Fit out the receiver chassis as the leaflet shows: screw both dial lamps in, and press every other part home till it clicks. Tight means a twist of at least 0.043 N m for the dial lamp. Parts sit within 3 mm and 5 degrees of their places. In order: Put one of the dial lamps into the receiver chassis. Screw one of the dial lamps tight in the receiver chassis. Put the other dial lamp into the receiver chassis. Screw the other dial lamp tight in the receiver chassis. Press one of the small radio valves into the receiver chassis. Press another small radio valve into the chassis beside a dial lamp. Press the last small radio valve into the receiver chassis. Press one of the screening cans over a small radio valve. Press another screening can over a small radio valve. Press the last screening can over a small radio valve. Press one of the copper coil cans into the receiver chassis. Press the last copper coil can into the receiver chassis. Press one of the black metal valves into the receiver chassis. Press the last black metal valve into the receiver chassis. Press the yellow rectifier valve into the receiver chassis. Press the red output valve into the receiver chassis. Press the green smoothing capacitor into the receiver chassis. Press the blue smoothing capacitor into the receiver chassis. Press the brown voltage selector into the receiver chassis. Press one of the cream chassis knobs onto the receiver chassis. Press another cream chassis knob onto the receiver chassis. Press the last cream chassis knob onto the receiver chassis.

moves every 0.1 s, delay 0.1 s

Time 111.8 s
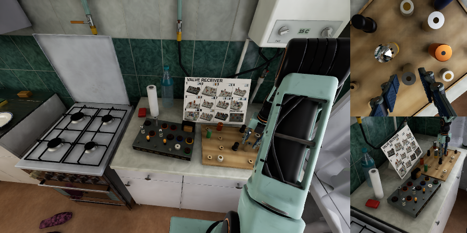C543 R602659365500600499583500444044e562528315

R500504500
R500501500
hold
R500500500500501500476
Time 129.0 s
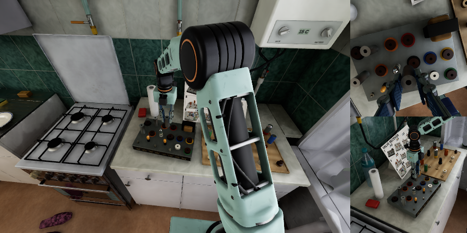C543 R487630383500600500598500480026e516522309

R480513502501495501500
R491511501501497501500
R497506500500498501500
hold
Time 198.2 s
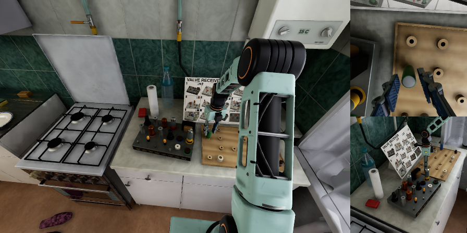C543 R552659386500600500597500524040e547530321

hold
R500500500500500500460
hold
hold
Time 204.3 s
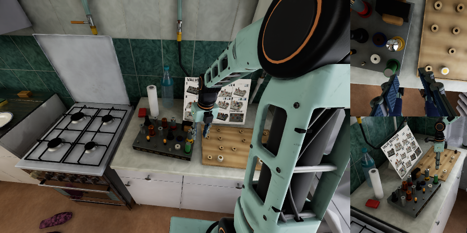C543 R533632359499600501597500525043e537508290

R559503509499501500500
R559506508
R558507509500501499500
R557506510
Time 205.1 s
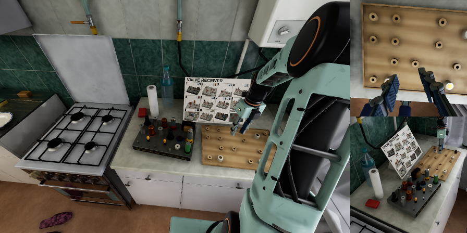C543 R583636368499600500597501523043e555515300

R559507510
R558507510501501499500
R557507509
R556506508501501500500
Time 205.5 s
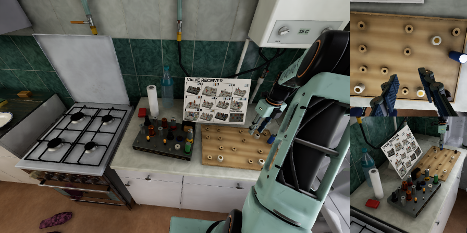C543 R612640372499600500598501522043e571527308

R555507509
R553509508500501499500
R545512507
R535513506501501499500
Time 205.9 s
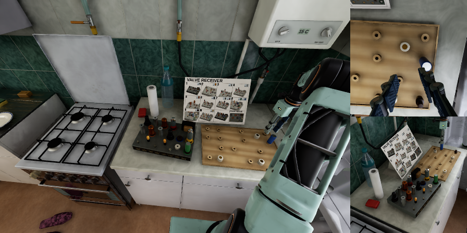C543 R633643375499600499598501520043e581537312

R521513504501501499500
R510511502
R503507501
hold
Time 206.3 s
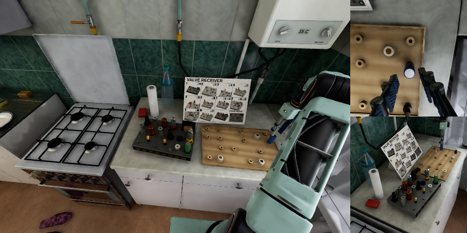C543 R641648377499600500598501519043e587547315

hold
hold
R500509500
R500518499
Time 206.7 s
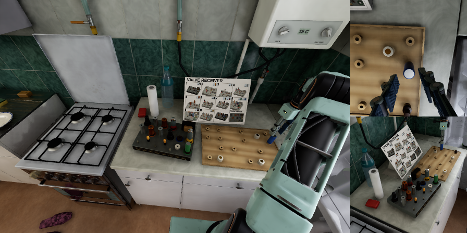C543 R641649377500600500598500519043e588547315

R500523499
R500521500
R500516500
R500509501
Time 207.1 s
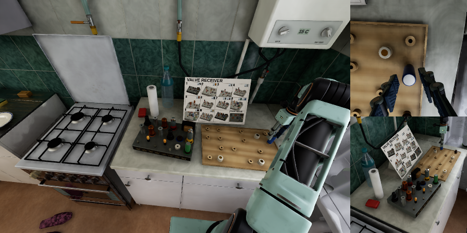C543 R641658376500600500598500519043e589550316

R500503500
hold
hold
R500500500500500500460
R500500500500500500460
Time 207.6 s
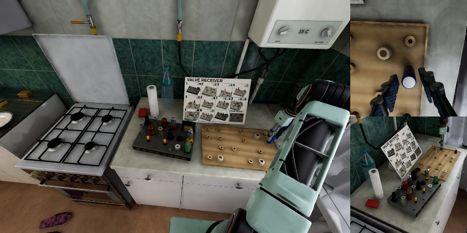C543 R641659376500600500598500519043e589551317

R500500500500500500460
hold
hold
hold
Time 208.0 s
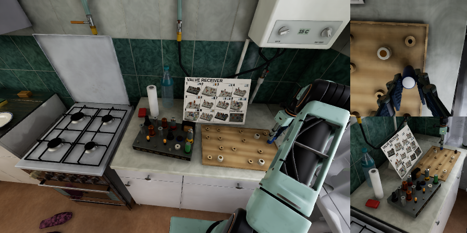C543 R641659376500600500598500519025e589551317

hold
hold
R500491500
R499480500
R494469500500499500500
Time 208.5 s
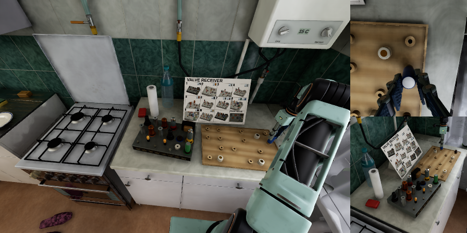C543 R641655376500600500598500519025e588549316

R486464500500498500500
R468468500500497500500
R452475500499496500500
R444479501499495500500
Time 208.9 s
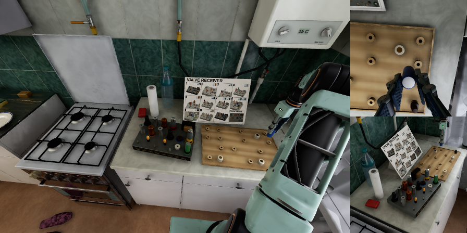C543 R631643377500600501597500523025e583540313

R442479503499495501500
R441480501499495501500
R440481499499496501500
R439481500500496501500
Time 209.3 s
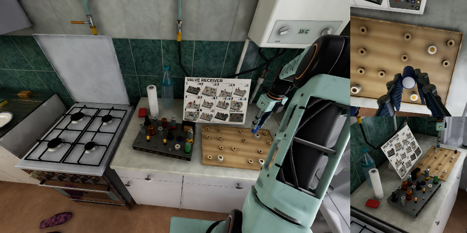C543 R602633377500600500595500531025e565523307

R441481501500495501500
R440480501499495501500
R439480500499495501500
R438480500499495500500
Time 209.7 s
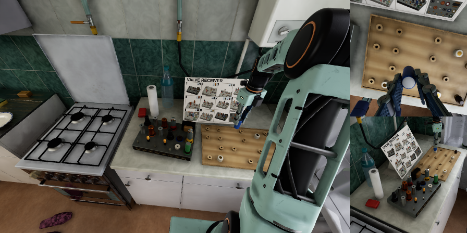C543 R575624377500600500593500538025e553515301

R440481500500496500500
R440482501500496501500
R441483500499495501500
R442482501499495501500
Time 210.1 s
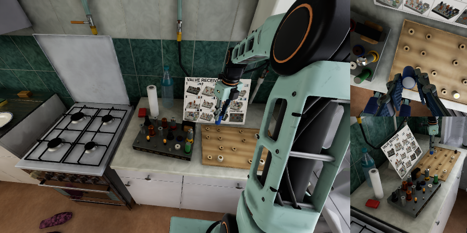C543 R549616377500600500590500544025e544511297

R442483501500495501500
R441492500500496500500
R441504500500496500500
R447522502500495501500
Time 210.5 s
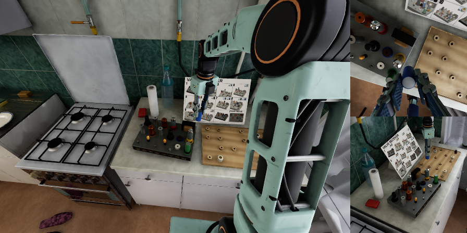C543 R526612377500600500587500549025e538511296

R457538503500495501500
R470549502500495501500
R481551501501495501500
R490546499501496501500
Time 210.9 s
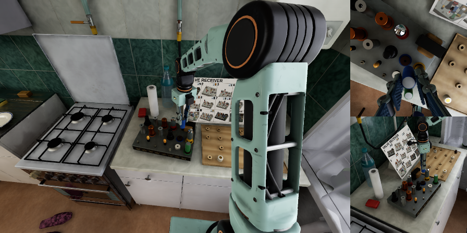C544 R509632378500600499583501556025e531517306

R496537499501496500500
R499526499500496500500
R500517500500497500500
R501508500
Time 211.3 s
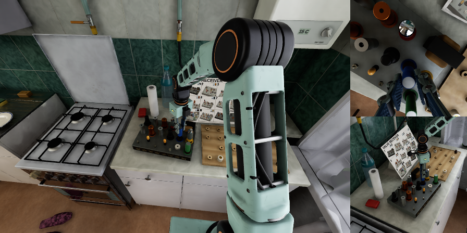C543 R507644378500600499580501560025e530521311

hold
R500499499
hold
R500500500
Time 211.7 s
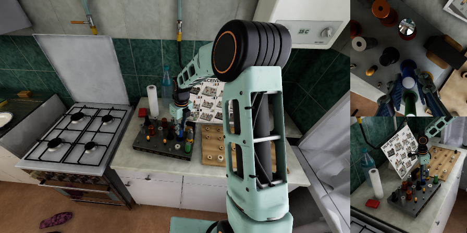C543 R507645378500600500579500561025e530522312

R500501500
R499503500
R499505499
R500506499
R500506500
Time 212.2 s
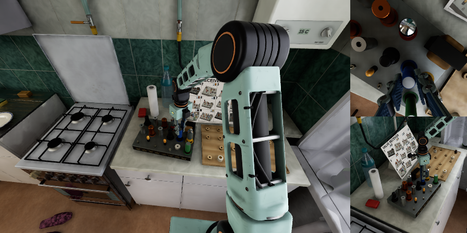C543 R507646378500600500579500561025e530522313

R500505500
R500506500
R500507500
R500507500
